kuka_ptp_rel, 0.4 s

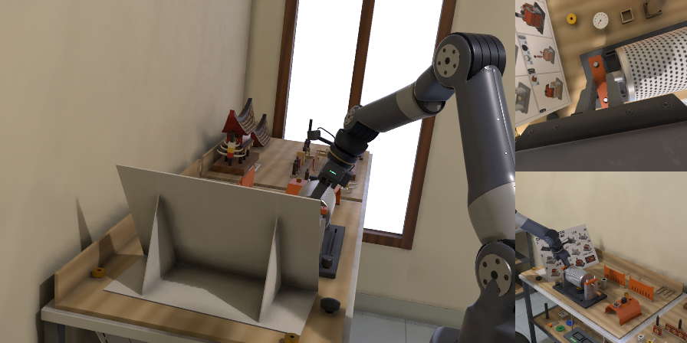R joints 54 38 78 25 51 -67, 437 -399 171, 41 -1 -91, -1 -100 0, 19. Torso joints 473. Base. Camera 336 949 634, 17 -94 -28, -98 -20 9

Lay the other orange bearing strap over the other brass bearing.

PTP_REL {A1 0.13, A2 0.65, A3 0.02, A4 0.26, A5 -0.55, A6 -0.50}
GRIP(9.8)
